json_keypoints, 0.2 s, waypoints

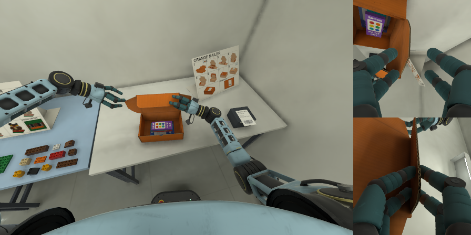R 556 -16 215, 34 91 22, -52 -1 85, 0, tips 19 0 128, 19 12 132, -19 7 130, -19 -6 130. L 578 257 222, 30 -64 -71, 91 42 0, 39, tips 19 28 131, 19 -28 131, -19 -28 131, -19 28 131. Base. Head -4 54. Camera 125 -3 654, 59 -4 -81, -7 -100 0
{"right": {"points": [515.4, -125.4, 188.2, 561.7, -15.8, 206.2, 551.3, -16.0, 223.2], "thumb": [18.9, -0.5, 128.4], "index": [18.6, 12.1, 132.0], "middle": [-18.6, 6.8, 130.1], "ring": [-18.6, -6.1, 130.2]}, "left": {"points": [542.7, 334.1, 307.0, 605.1, 269.7, 222.0, 551.3, 244.5, 222.3], "thumb": [18.8, 27.9, 131.2], "index": [18.6, -27.8, 130.9], "middle": [-18.6, -27.6, 130.9], "ring": [-18.6, 27.6, 131.0]}, "base": [0.0, 0.0, 0.000], "head": [-0.070, 0.937]}

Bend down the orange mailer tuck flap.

{"right": {"points": [516.3, -125.2, 183.0, 563.2, -15.9, 201.4, 552.5, -16.0, 218.3], "thumb": [19.0, -1.5, 128.4], "index": [18.6, 13.1, 132.0], "middle": [-18.6, 7.8, 130.1], "ring": [-18.6, -8.1, 130.2]}, "left": {"points": [543.9, 333.5, 306.7, 606.5, 269.2, 221.6, 552.1, 243.8, 221.9], "thumb": [18.8, 28.1, 131.2], "index": [18.6, -28.1, 130.9], "middle": [-18.6, -27.9, 131.0], "ring": [-18.6, 27.9, 131.1]}, "base": [0.1, -0.1, 0.000]}
